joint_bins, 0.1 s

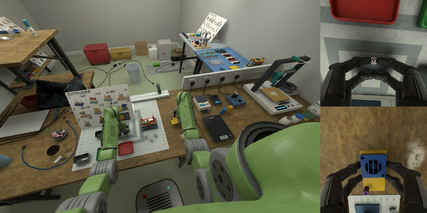R joints 14 -2 46 58 135 127 -54, 514 -301 43, 0 0 -100, -100 7 0, 54, tips 18 -35 146, 18 35 146, -18 35 146, -18 -35 146. L joints -7 14 20 64 139 120 55, 552 144 4, 0 0 -100, 2 100 0, 9, tips 18 12 131, 18 -13 131, -18 -5 130, -18 7 130. Torso joints 848. Base. Camera 107 -23 789, 60 -18 -78, -29 -96 0

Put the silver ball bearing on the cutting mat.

128 128 128 128 128 128 128 78 128 128 128 128 128 128 128 128 128 128 128 128 128 128 128 128 128 127 128 0 128 128 128 128 128 128 128 128 128 128 128 128 128 128 128 128
